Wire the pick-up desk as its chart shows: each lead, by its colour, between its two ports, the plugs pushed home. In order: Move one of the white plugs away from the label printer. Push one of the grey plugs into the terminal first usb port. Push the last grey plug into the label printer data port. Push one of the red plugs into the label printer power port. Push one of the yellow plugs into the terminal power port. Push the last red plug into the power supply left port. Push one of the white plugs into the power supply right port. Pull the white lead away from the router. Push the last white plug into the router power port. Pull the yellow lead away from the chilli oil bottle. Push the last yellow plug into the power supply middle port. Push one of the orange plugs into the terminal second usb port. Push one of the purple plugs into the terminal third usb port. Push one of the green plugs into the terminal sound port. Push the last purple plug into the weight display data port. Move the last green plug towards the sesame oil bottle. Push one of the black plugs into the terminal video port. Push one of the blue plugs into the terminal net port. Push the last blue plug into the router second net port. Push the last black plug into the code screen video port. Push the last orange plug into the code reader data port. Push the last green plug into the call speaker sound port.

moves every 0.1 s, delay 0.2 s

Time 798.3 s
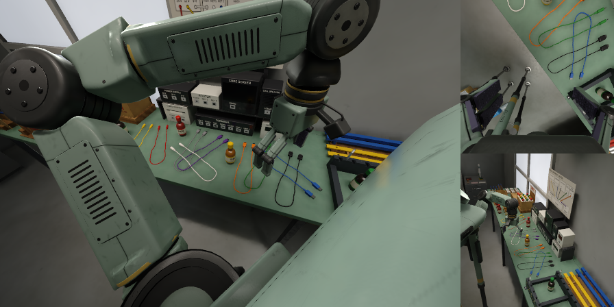C546 R530567311500600500581500559120e443526301 E464547

hold
B500501498
B501504495
B503508489
B505513483
B506517477
B507521472
B508524467
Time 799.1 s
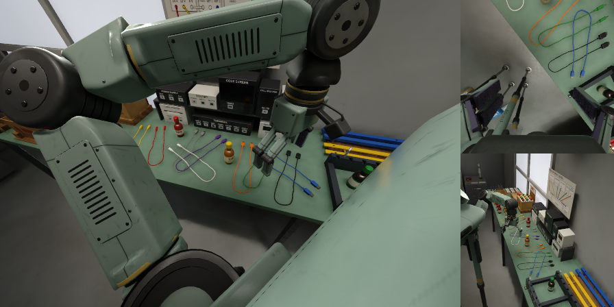C546 R530567311500600500581500559120e443526301 E464547

B509528463
B511531459
B513534454
B513536451
B514539446
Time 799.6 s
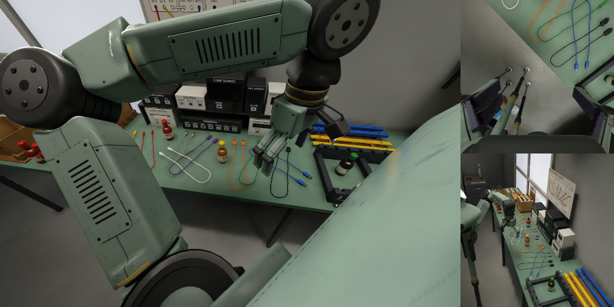C546 R530567311500600500581500559120e443526302 E464546

B515540445
B516542443
B516542443
B516544440
B516544440
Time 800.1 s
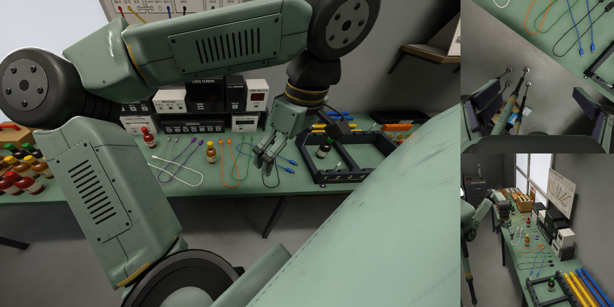C546 R530567311500600500581500559120e443526302 E464547

B516543441
B516543441
B516542443
B515541444
B515539446
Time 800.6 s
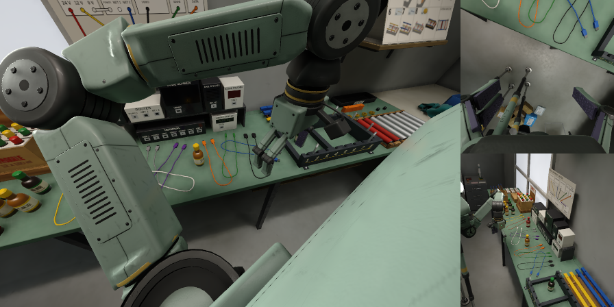C546 R530567311500600500581500559120e443526301 E464546

B514537449
B513535453
B511533456
B510530460
B509526464
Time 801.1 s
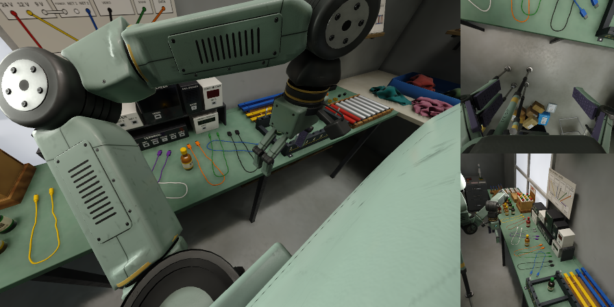C546 R530567311500600500581500559120e443526301 E464547

B508522470
B506518475
B505515480
B504511485
B502507491
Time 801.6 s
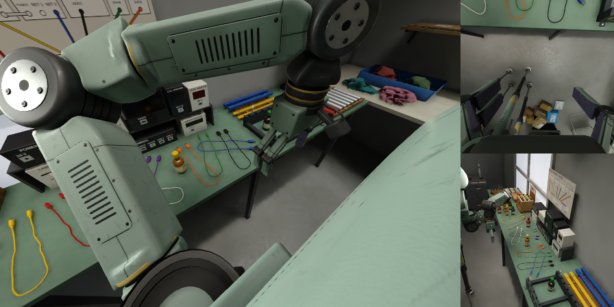C546 R530567311500600500581500559120e443526301 E464547

hold
hold
hold
hold
hold
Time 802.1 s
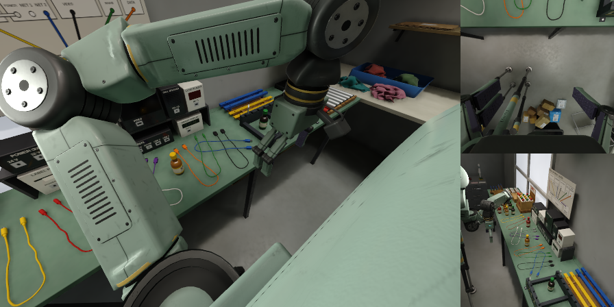C546 R530567311500600500581500559120e443526301 E464546

hold
E510496
E535487
E569474
E598464
E611459
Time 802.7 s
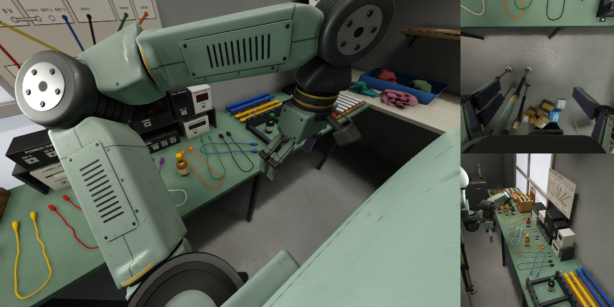C544 R540568306500600500587500549120e452527307 E471544

E605461
E579470
hold
hold
hold
